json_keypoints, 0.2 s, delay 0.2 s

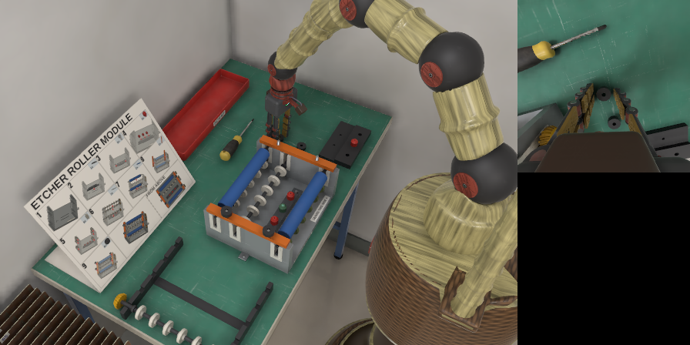R 608 -261 7, 0 0 -100, -26 -97 0, 42. Base. Camera 95 818 1232, 31 -57 -76, -88 -48 0
{"arm": {"points": [607.8, -260.7, 127.1, 616.1, -230.5, 7.1, 599.8, -290.6, 7.1]}, "base": [0.0, 0.0, 0.000]}

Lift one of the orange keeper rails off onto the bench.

{"arm": {"points": [606.1, -259.4, 185.0, 612.7, -228.8, 65.0, 600.0, -289.7, 64.9]}, "base": [0.2, -0.1, 0.000]}
